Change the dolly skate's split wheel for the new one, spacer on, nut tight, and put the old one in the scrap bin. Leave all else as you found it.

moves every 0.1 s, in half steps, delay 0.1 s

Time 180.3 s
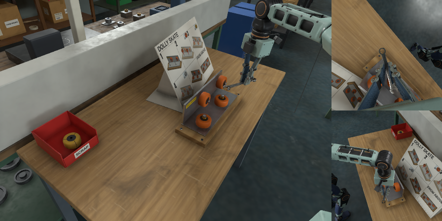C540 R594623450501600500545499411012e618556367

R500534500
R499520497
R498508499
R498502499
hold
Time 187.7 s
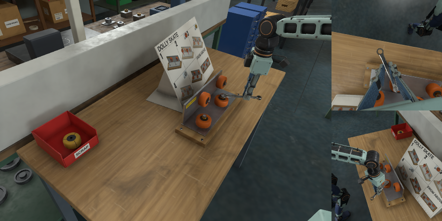C540 R593629435501600504482504402015e633540356

hold
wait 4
R497500479492500502500
R498500482492494502500
R497500486493492500500
R497500491493490500500
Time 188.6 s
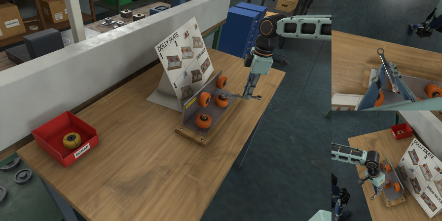C540 R593629435501600503488503401014e633541357

R498500496494490498500
R497500501496490499500
R498500503497490501500
R497500505499490502500
R498500503500492500500
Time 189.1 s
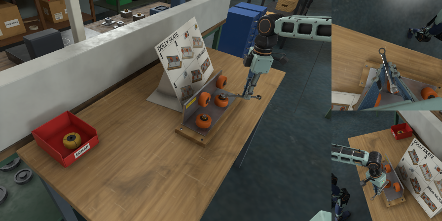C540 R593629436501600500498500400012e631544359

hold
R497500501
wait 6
R503500499
R507500500
R513500502
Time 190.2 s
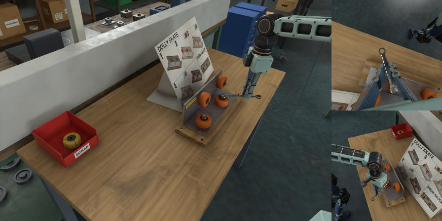C540 R593629436501600500499500400012e631544359

R517498504
R515498503
R515492503
R515460506500496500500
R511428502500490500500
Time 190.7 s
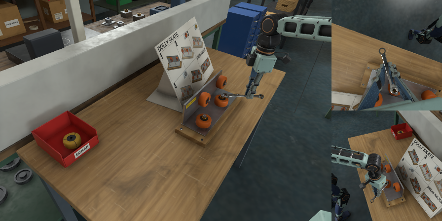C540 R597628437501600500500500400012e633544358

R486428478500486500500
R461448454500480500500
R447456442500476500500
R443460442498476499500
R432474444497474501500
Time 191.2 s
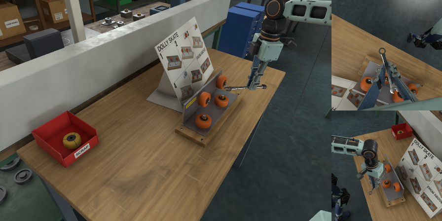C540 R590612428501600501517501401012e632532351

R414486444499470502500
R409492445500470500500
R408494443500470500500
R411496442499468502500
R414496442497468501500
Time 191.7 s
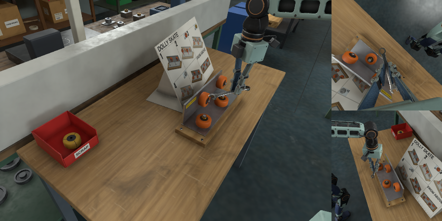C540 R567609412502600502543501410012e626527349

R411496442497470501500
R407496444499470502500
R406498460499468502500
R403500475500468500500
R400504483500470500500
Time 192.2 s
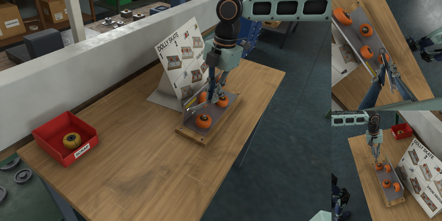C540 R542608399501600501568500427012e612528352

R401506481501470503500
R404506481501470503500
R405510484502470501500
R410530497500474500500
R414550509502478501500
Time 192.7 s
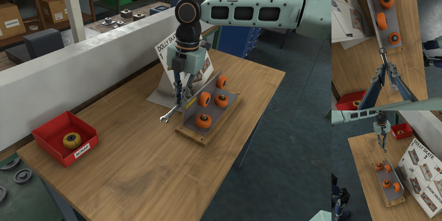C540 R516610394501600501586500449012e592537357

R417560516501480503500
R419560515501480503500
R445562513502488501500
R472568510
R487568508502498501500
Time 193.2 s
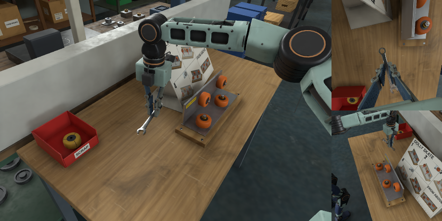C540 R497627397501600501593499463012e574553359

R490568508
R491568506
R496566502
R500548500
R502526501
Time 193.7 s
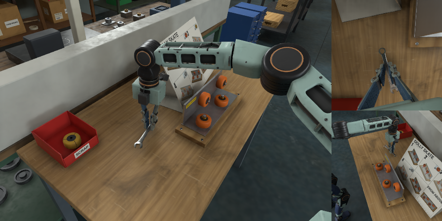C540 R494645399501600501593499463012e572561361

R500512500
R500506500
R500502500
hold
R500500500502498501500
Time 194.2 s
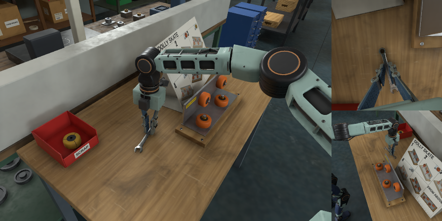C540 R494648399500600501593500463012e572562361

hold
hold
hold
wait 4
R500502500500500500514
R500500500500500500512
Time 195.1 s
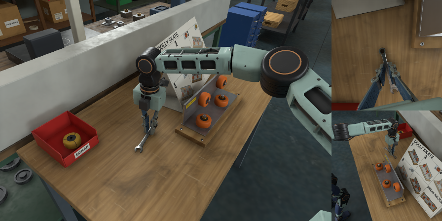C540 R494648399500600501593501464013e572562361

R499498502
hold
hold
hold
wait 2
R500454500
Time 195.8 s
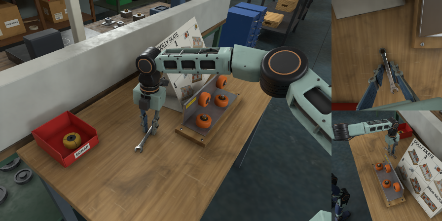C540 R494648399500600501593501464024e572562361

R502416501
R502432501
R502480501
hold
hold
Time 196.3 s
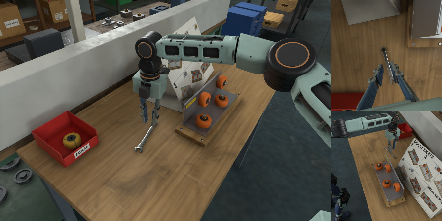C540 R494636399500600501593501464024e573557360

R503468488501498498540
R506438477501496498540
R510422475500496500540
R512428475500496500540
R517438468498492499540
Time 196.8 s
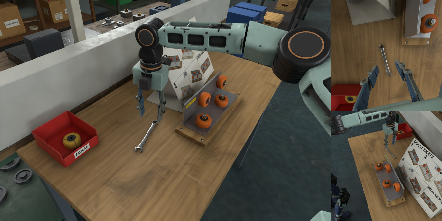C540 R496621394500600502594501467072e576547358

R521446459498490499540
R526450457498490499540
R526452457500490500538
R525450456498488499500
R528450456498488499500
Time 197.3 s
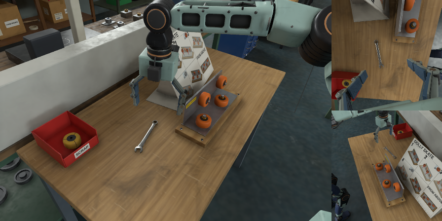C540 R503607383500600502597501476138e586536354

R537456445498486499500
R549460434498484499500
R553460429498482499500
R548462436498482499500
R529476461
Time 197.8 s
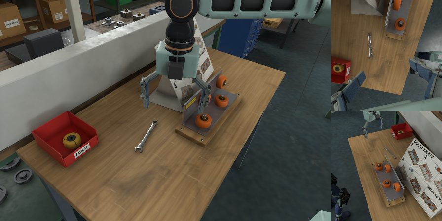C540 R515596366499600503600501492138e601523347

R509492487
hold
R499502502
hold
hold
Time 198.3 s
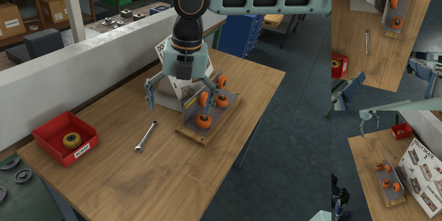C540 R516595365500600502600500492138e602522347

hold
hold
hold
hold
hold
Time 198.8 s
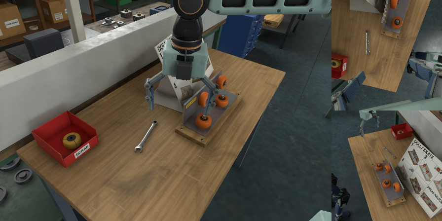C540 R516595365500600502600500492138e602522347

hold
hold
hold
hold
hold
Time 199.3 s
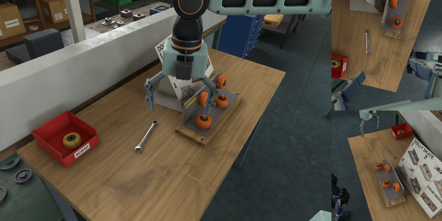C540 R516595365500600502600500492138e602522347

done
